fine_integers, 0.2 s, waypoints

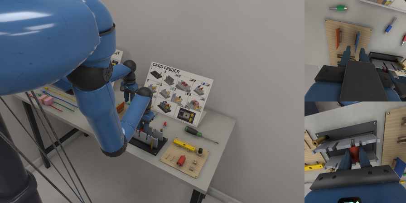R 483 -137 70, 0 1 -100, 1 100 1, 26. L 608 38 117, 0 0 -100, 0 -100 0, 30. Base. Camera -264 -582 855, 73 39 -57, 50 -86 5
48301,-13651,6981,-96,-31401,-100,2638,60777,3826,11687,31413,-55,-75,2959,0,0,0

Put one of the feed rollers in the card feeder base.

48293,-13746,5548,-102,-31413,-90,0,60795,3783,11679,31418,-55,-79,2959,7,-25,-5
